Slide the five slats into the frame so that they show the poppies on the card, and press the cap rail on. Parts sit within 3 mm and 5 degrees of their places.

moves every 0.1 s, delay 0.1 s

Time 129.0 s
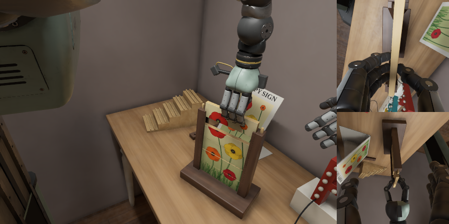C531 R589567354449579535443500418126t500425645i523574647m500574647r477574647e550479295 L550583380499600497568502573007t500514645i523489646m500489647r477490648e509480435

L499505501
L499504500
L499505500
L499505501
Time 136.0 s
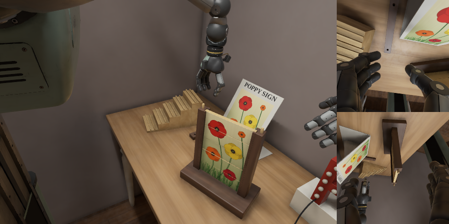C531 R589567354449579535443500418126t500425645i523574647m500574647r477574647e550479295 L544600455499600499553500415045t500532645i523470647m500469647r477469647e482487468

L498527509e505518498
L499527506e508520496
L499527504e509520494
L499528503e510519492
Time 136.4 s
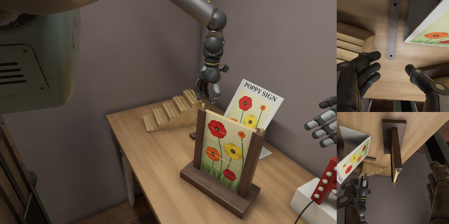C531 R589567354449579535443500418126t500425645i523574647m500574647r477574647e550479295 L544612459500600499549499413045t500532645i523470647m500469647r477469647e483495468

L500527502
L500527501
L499527500
L498526500
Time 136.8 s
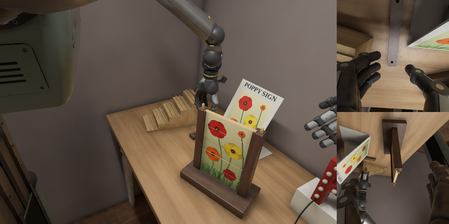C531 R589567354449579535443500418126t500425645i523574647m500574647r477574647e550479295 L544625460500600499549499413045t500532645i523470647m500469647r477469647e486503465

L498525499
L499524499
L500522499
L499519499
